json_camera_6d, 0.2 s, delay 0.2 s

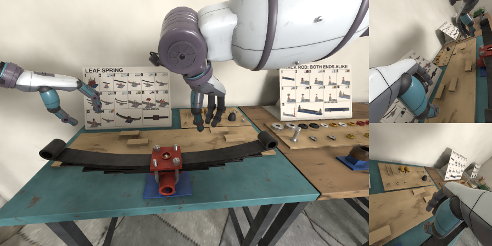R 67 -1 446, 0 86 51, 73 -35 58, 29, tips 21 33 153, 34 82 155, 9 83 154. L -335 -31 478, 19 73 66, -69 57 -45, 57, tips 21 -19 153, 30 -97 155, 6 -96 155. Base. Head -4 31. Camera 390, 0 -86 -52
{"right": {"position": [0.067, -0.001, 0.446], "rotation": [-0.680, -0.372, 0.632, 0.733, -0.346, 0.585], "gripper": 0.029, "thumb": [0.021, 0.033, 0.153], "index": [0.034, 0.082, 0.155], "middle": [0.009, 0.083, 0.154]}, "left": {"position": [-0.335, -0.031, 0.478], "rotation": [0.703, 0.367, -0.609, -0.686, 0.575, -0.446], "gripper": 0.057, "thumb": [0.021, -0.019, 0.153], "index": [0.030, -0.097, 0.155], "middle": [0.006, -0.096, 0.155]}, "base": [0.000, 0.000, 0.000], "head": [-0.070, 0.542]}

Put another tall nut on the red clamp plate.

{"right": {"position": [0.133, -0.019, 0.514], "rotation": [-0.821, -0.297, 0.487, 0.571, -0.420, 0.706], "gripper": 0.029, "thumb": [0.021, 0.033, 0.153], "index": [0.034, 0.082, 0.155], "middle": [0.009, 0.083, 0.154]}, "left": {"position": [-0.334, -0.030, 0.478], "rotation": [0.703, 0.367, -0.609, -0.686, 0.574, -0.447], "gripper": 0.057, "thumb": [0.021, -0.019, 0.153], "index": [0.030, -0.097, 0.155], "middle": [0.006, -0.096, 0.155]}, "base": [0.000, 0.000, 0.000], "head": [-0.069, 0.542]}
